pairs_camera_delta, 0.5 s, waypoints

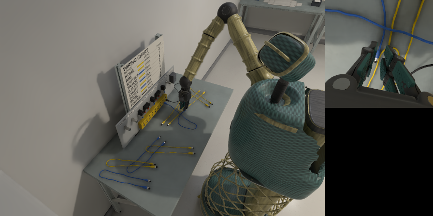R 167 -10 1504, 3 74 67, -75 -43 50, 17. Base. Camera 1109, -5 -71 -70

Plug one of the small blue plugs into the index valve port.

position x=+1 y=+23 z=+22 rotation rx=+0.4 ry=+0.1 rz=-0.1 | base forward=+0 left=+0 turn_left=+0.0
